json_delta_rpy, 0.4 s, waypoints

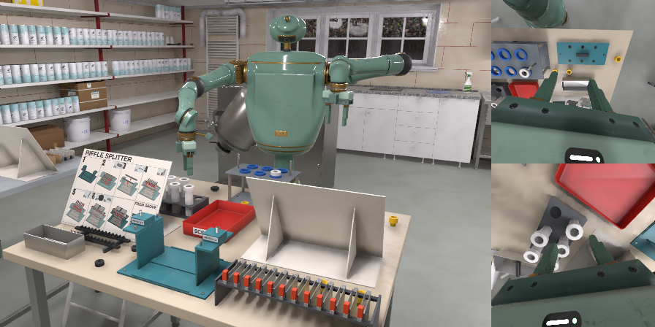R 584 -296 195, -1 0 -100, 85 53 0, 60. L 381 251 375, 0 0 -100, 42 91 0, 58. Base. Camera 2051 271 663, -94 -22 -27, -23 97 1

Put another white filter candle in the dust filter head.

{"right": {"position": {"x": 2.1, "y": 1.8, "z": -64.2}, "rotation": {"roll": -0.3, "pitch": -0.3, "yaw": 0.0}}, "left": {"position": {"x": -0.3, "y": 0.2, "z": 0.0}}}
